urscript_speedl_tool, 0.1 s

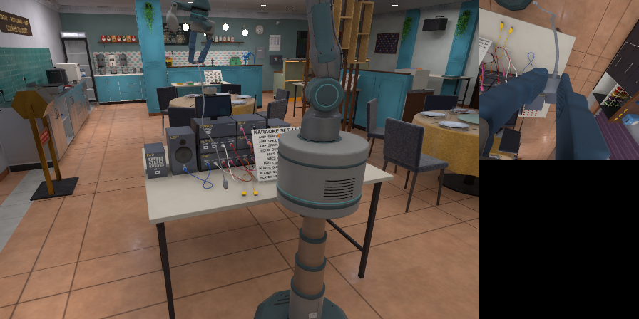R -179 39 1170, -22 97 10, -93 -18 -32, 18. Base. Camera 1511, 0 36 93, 100 1 0

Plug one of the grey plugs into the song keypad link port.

speedl(in_tool([-0.003, 0.008, 0.005, 0.00, 0.00, 0.00]), a=5)
rq_move(255)
set_base([-0.010, 0.255, 0.00])
